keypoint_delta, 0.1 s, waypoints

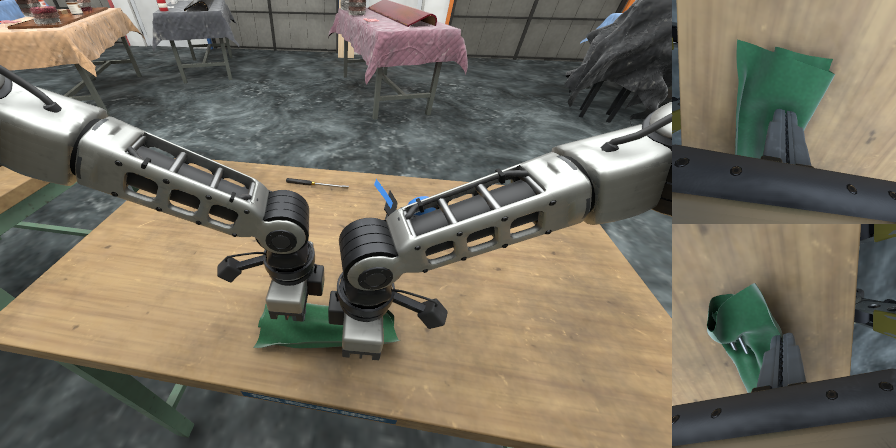R 36 437 201, 0 100 0, -9 0 -100, 2. L -63 440 254, 0 100 0, 9 0 100, 1. Base. Camera 1318, 0 68 73, 100 0 0

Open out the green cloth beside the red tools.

R502488506500500504500500496 L498502500500500505500500495 B500500500
